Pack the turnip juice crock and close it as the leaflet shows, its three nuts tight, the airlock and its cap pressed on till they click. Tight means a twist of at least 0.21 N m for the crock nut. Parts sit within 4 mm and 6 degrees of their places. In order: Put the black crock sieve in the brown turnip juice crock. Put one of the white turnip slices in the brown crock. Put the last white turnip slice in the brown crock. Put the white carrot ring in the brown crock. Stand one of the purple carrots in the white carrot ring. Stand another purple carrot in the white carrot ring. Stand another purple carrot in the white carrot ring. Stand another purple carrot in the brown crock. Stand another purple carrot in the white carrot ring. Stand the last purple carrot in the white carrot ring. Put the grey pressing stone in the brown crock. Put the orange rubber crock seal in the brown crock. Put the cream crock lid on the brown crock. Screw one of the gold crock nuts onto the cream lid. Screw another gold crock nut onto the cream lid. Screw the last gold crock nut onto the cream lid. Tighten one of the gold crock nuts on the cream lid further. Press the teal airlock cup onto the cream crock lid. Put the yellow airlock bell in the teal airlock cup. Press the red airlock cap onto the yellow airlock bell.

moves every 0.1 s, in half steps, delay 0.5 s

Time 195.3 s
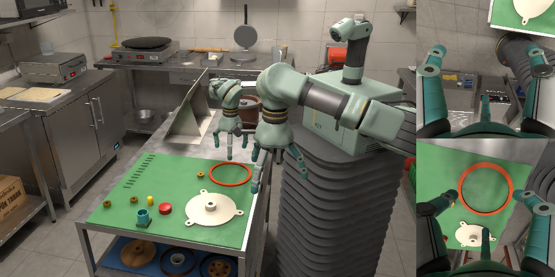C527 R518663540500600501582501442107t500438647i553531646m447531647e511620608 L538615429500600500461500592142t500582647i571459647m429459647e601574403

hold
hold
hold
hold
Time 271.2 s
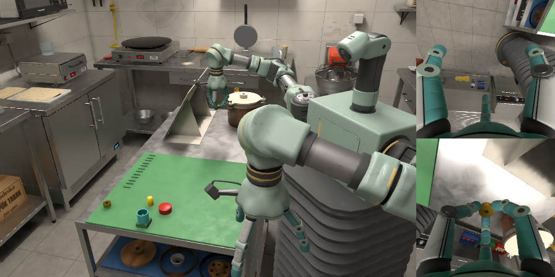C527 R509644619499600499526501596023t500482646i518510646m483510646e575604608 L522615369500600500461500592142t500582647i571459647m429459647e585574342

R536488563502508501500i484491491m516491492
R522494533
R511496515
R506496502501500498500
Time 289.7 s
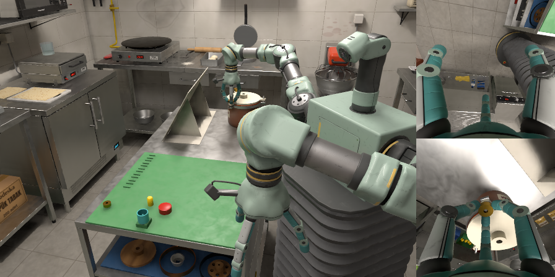C527 R526650649500600500504500600025t500479647i518511647m483510647e581587605 L522615369500600500461500592142t500582647i571459647m429459647e585574342

R504496498500606500500i492495496e497510503
R504496498502630501500
R504496498502638501500
R504496498502640501500t500508496i489495495m508494496e499510504
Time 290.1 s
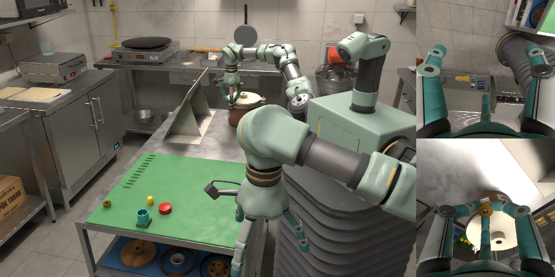C527 R526650650500600500504500600024t500480646i517510646m483509645e581587605 L522615369500600500461500592142t500582647i571459647m429459647e585574342

R503494500499640502500t500510496i487494494m509493495
R501494498499640502500t500511495i486493493m511492494
R503494500500640500500e499514502
R501494498500640500500i487494493m511493494
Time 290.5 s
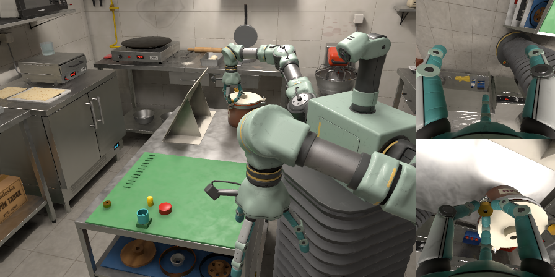C527 R526650649500600500548500587024t500479646i518509646m484510645e581588605 L522615369500600500461500592142t500582647i571459647m429459647e585574342

R503494500502640501500
R503494500502640501500
R503494500502640501500e496514505
R503494500500640500500
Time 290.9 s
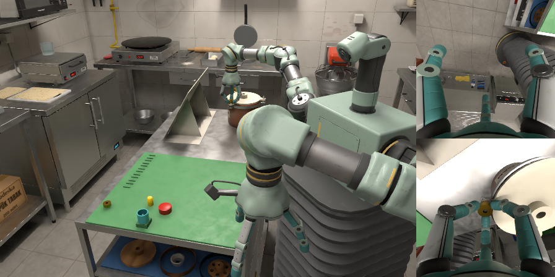C527 R526650649500600500596500527023t500479646i517509646m484509645e582589606 L522615369500600500461500592142t500582647i571459647m429459647e585574342

R503494500499640502500
R503494500499640502500e497518503
R503494500502640501500
R503494500500642500500
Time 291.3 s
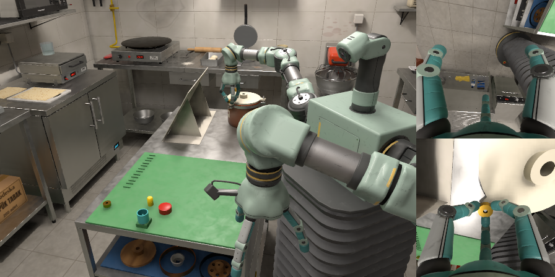C527 R526650649500600501587500451023t500480646i517509645m483509645e582591606 L522615369500600500461500592142t500582647i571459647m429459647e585574342

R504494498500640500500e495520503
R504494498500640500500i487492493m511491494
R504494498500640500500
R504494498500640500500
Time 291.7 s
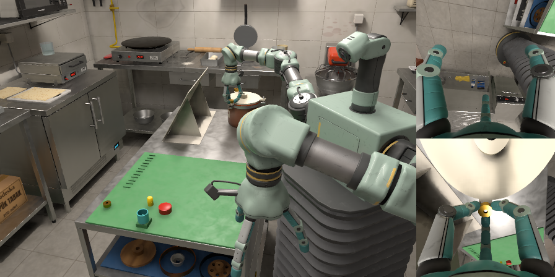C527 R526650650500600500526500403023t500480645i517510645m484510645e582594607 L522615369500600500461500592142t500582647i571459647m429459647e585574342

R503494500502640501500e496520502
R503494500502640501500
R503494500500640503500
R504494501499640502500e490526502
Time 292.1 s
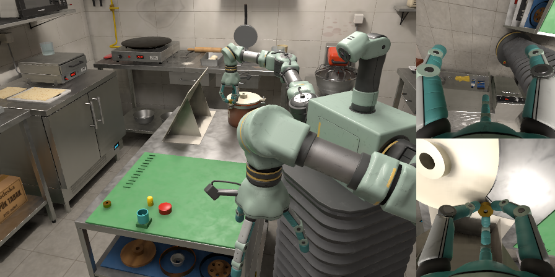C527 R526651650500600500449500414023t500480645i517510645m484510645e582597607 L522615369500600500461500592142t500582647i571459647m429459647e585574342

R506494499499640502500
R506494499500640500500
R504494498500616500500
R504494498500574500500
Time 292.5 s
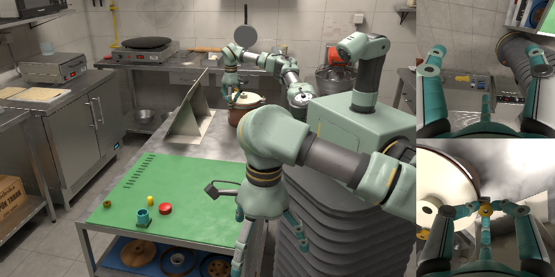C527 R526651650500600501403500476023t500480645i518509645m484510645e582600608 L522615369500600500461500592142t500582647i571459647m429459647e585574342

hold
Rt500509496i488494494m508493495
Rt500510495i486493493m510492494
hold
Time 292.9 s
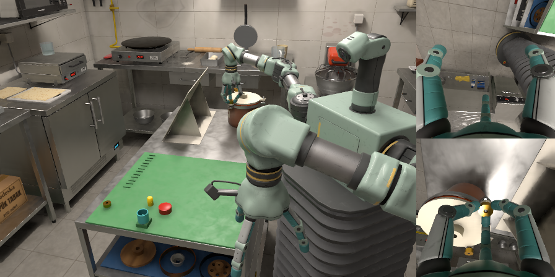C527 R526651650500600500415500552023t500480645i518509646m484510645e582604608 L522615369500600500461500592142t500582647i571459647m429459647e585574342

Rt500508497i490495495m508494496
R504494498502496501500t500503499i496498499m503498499
R504494498500482500500t500499500i501500500m499500500
R504494498500444500500t500498500i502501500m498501500
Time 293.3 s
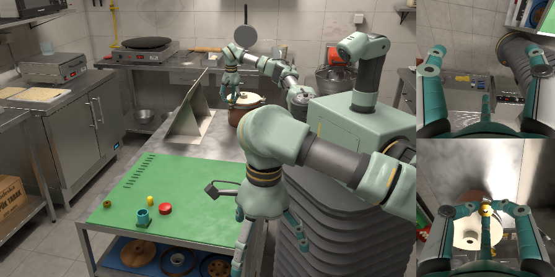C527 R526651650500600500436500576023t500480645i518509646m484510645e581605608 L522615369500600500461500592142t500582647i571459647m429459647e585574342

R504494498500402500500t500497500i502501500m497501500e498486499
R503496500500370500500t500496500i503501500m497502500
R503498497500356500500t500494500i505503500m494504500
R501498498500354500500i505504500m494504500
R501498498500352500500t500496500i503503500e496480499
R503498500500352500500t500498501m497501501
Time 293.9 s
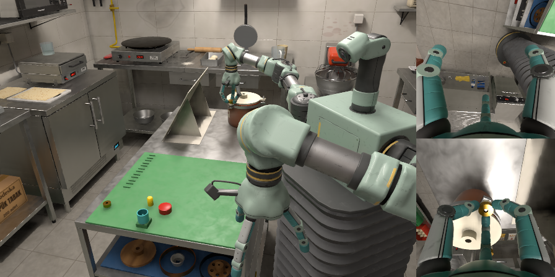C527 R526650650500600500428500570027t500478646i520510646m483510646e582604608 L522615369500600500461500592142t500582647i571459647m429459647e585574342

R503498500500352500500
R504498498500352500500
R503498497500352500500e497482497
R501498498502352501500
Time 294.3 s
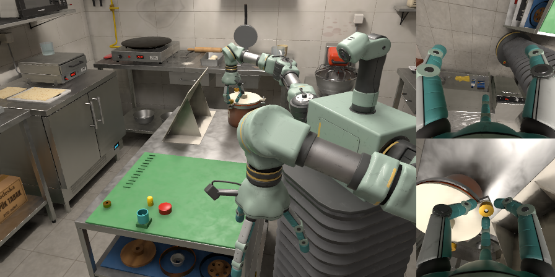C527 R526650650500600500400500501039t500472646i524513646m477514646e582601608 L522615369500600500461500592142t500582647i571459647m429459647e585574342

R501498498502352501500
R503498500500352500500e495484496
R504496498500352500500
R504496498500352500500
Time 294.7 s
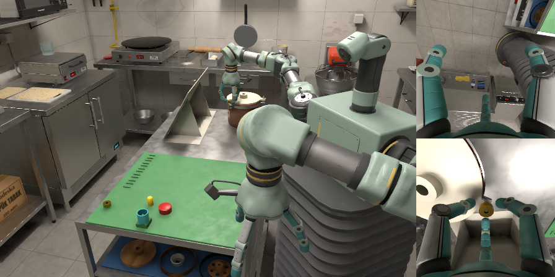C527 R526650650500600500432500427043t500470647i526514646m474515647e582597607 L522615369500600500461500592142t500582647i571459647m429459647e585574342

R503496500502352501500e496488499
R503496500500352500500
R503496500500352500500
R504496498500352500500e497490497
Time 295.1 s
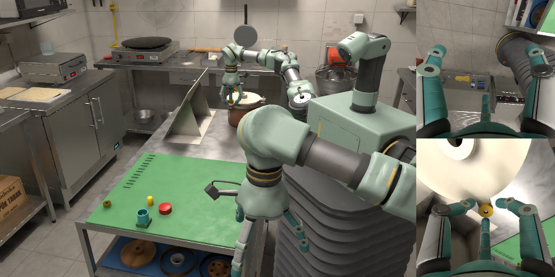C527 R526651650500600500509500400043t500470647i526514646m474515647e582594607 L522615369500600500461500592142t500582647i571459647m429459647e585574342

R504498498502352501500
R504496498502352501500
R503496500500352500500
R503496500500352500500e491490498
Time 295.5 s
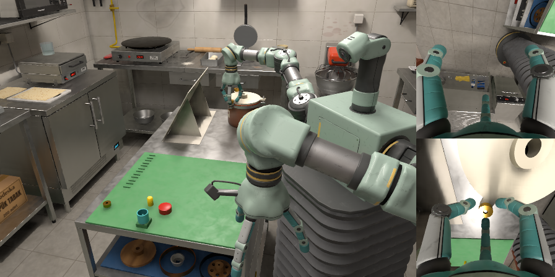C527 R526651650500600500580500440043t500470647i526514646m474515647e582592606 L522615369500600500461500592142t500582647i571459647m429459647e585574342

R501498498500352500500
R501498498500350500500
R504496498500358500500t500505500i497498500m504498500e496494499
R504496498500392500500t500513500i490495500m511494500
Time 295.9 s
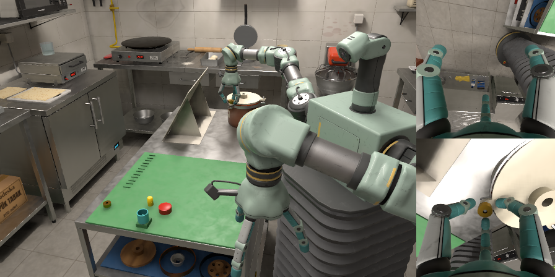C527 R526651650500600500598500520043t500470647i526514646m474515647e582590606 L522615369500600500461500592142t500582647i571459647m429459647e585574342

R504496498500434500500t500513500i490495500
R503498500500468500500t500506500i490494500m510494500
Rt500502499i499499500m501499500
R503498500t500513494i487492492m514492492
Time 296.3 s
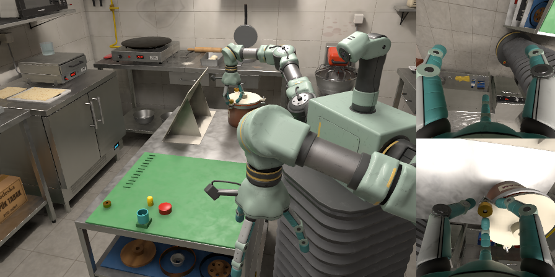C527 R526651650500600500551500586043t500470647i526514646m474515647e581588605 L522615369500600500461500592142t500582647i571459647m429459647e585574342

Rt500523487i476485483m525486482
Rt500528484i470482478m531483477
Rt500529483i469481477m531482476
R503496500502524501500t500529483i468481476m532482475
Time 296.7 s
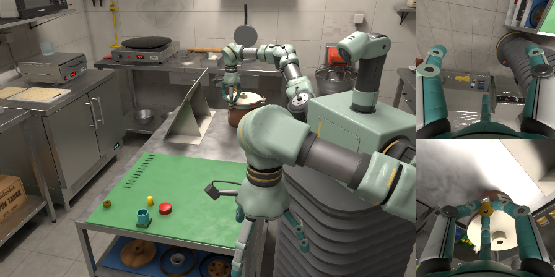C527 R526650649500600500504500600025t500480648i518511648m482510648e581587605 L522615369500600500461500592142t500582647i571459647m429459647e585574342

R503496500502566501500
R503496500502606501500m532481475e500510503
R503496500500630500500i468481475
R503496500500638500500
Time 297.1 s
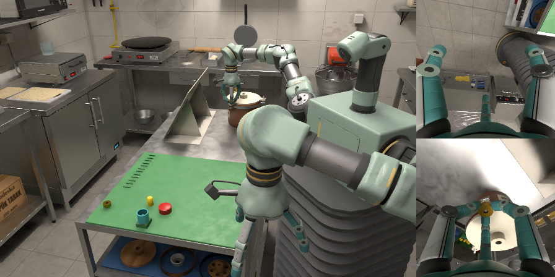C527 R526651649500600500502500600022t500481647i517510646m484509646e581587605 L522615369500600500461500592142t500582647i571459647m429459647e585574342

R503496500500640500500
R503496500500640500500e499510502
R504496498502638501500
R504496498502638501500
